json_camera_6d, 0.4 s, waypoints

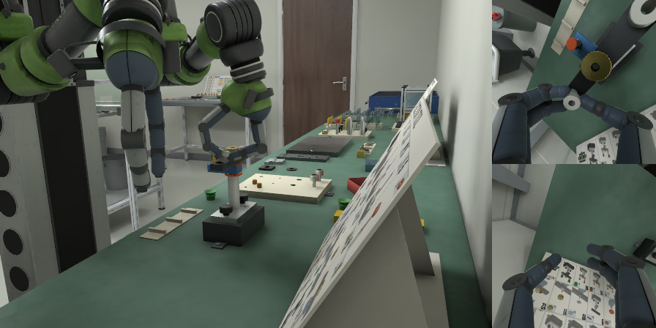R -110 6 435, 3 97 23, -12 -22 97, 38, tips 0 -28 145, 12 27 147, -12 27 147. L -42 -8 713, -38 91 15, 92 35 19, 11, tips 0 14 128, 12 -14 130, -12 -14 130. Base. Camera 313, -3 -97 -23
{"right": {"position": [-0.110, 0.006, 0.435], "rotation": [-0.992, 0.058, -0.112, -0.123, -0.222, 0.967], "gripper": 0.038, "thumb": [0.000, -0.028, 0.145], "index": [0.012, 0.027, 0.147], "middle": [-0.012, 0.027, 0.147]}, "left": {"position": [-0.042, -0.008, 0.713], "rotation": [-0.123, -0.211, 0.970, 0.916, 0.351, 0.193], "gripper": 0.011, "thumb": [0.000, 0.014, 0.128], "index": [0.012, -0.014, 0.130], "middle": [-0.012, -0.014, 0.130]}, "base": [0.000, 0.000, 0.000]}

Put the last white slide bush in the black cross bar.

{"right": {"position": [-0.110, 0.006, 0.434], "rotation": [-0.992, 0.058, -0.113, -0.123, -0.222, 0.967], "gripper": 0.038, "thumb": [0.000, -0.028, 0.146], "index": [0.012, 0.027, 0.146], "middle": [-0.012, 0.028, 0.146]}, "left": {"position": [-0.042, -0.006, 0.714], "rotation": [-0.121, -0.210, 0.970, 0.977, 0.149, 0.154], "gripper": 0.000, "thumb": [0.000, 0.006, 0.123], "index": [0.012, -0.006, 0.126], "middle": [-0.012, -0.006, 0.126]}, "base": [0.000, 0.000, 0.000]}
